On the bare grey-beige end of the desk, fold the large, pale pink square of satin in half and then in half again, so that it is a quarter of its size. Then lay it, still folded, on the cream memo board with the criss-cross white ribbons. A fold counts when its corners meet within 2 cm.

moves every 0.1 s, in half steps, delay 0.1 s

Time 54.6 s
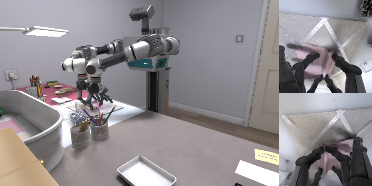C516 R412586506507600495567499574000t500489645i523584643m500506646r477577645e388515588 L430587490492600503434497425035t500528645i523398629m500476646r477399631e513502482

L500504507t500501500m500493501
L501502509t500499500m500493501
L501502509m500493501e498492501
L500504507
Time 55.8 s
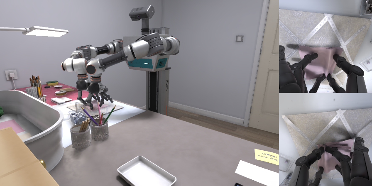C516 R412586506507600495567499574000t500489645i523587641m500506646r477580644e388515588 L430587492492600503434497425041t500530645i523398629m500471646r477399631e513501482

Rt500487501i500511492m500517501r500518488 Lt500493499i500504504m500511498r500504503
Rt500484502i500509493m500520502r500515489 Li500506505m500509498r500506505
Rt500489501m500512502r500509492 Li500506505m500505500r500504503
Rt500495500m500504500r500505496 Li500506505
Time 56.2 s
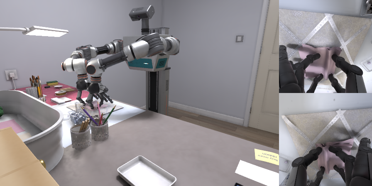C516 R412587506507600495567499574027t500477645i523597634m500522646r477599632e388515588 L430587493492600503434497425027t500525644i523402633m500480645r477406637e513501482

Rt500498500i500504497 L501500502i500506505m500499501r500498499
Li500503502r500495496
R499500498t500501500i500504496 Lt500499501i500498498r500494495
R498500497t500503499m500496499r500499501 Lt500500501i500495496m500498501
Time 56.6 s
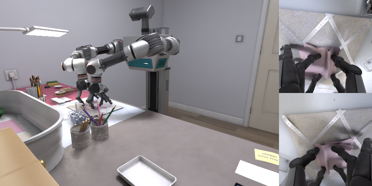C516 R412586506507600495567499574031t500475645i523600632m500523646r477603629e388515588 L430587493492600503434497425025t500524644i523408638m500481645r477406636e513501482

Rt500506499i500498502m500491498r500495505 Li500492494r500499499
R498500497t500507498i500494505m500490497r500494505 Lr500499499
R496500498t500505499m500493499r500494505 Lt500499500i500495495r500499499
R496500498i500494505m500498500r500494505 Li500497497r500498498
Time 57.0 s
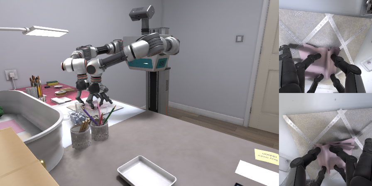C516 R412586505507600495567499574017t500480644i523598634m500515644r477598633e388515587 L430587493492600503434497425026t500524645i523402633m500480645r477403634e513501482

R495500496i500494504m500501501r500494505 Lr500498498
R497500495t500500501i500497502m500502501r500497502 Li500496497
R498502497i500501499m500502501r500502498 Lr500498499
R498502497t500499501i500502498m500502501r500505496
